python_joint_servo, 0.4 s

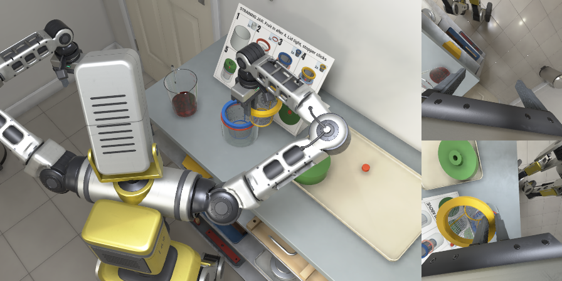R joints -47 130 69 108 119 -94 -5, 389 -219 243, 0 0 -100, -86 52 0, 15. L joints -20 124 36 106 124 -92 34, 375 317 259, 0 0 -100, 0 100 0, 110. Torso joints 423. Base. Camera -415 -371 1229, 55 20 -81, 24 -97 -7
right.servo_j([-0.825, 2.262, 1.199, 1.885, 2.073, -1.644, -0.090])
right.gripper.move(0.015)
left.servo_j([-0.347, 2.170, 0.632, 1.856, 2.165, -1.598, 0.586])
left.gripper.move(0.110)
torso.move(0.423)
base.move(0.000, 0.000, 0.000)

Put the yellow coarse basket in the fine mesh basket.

right.servo_j([-0.873, 2.449, 1.202, 1.778, 2.100, -1.567, -0.041])
right.gripper.move(0.009)
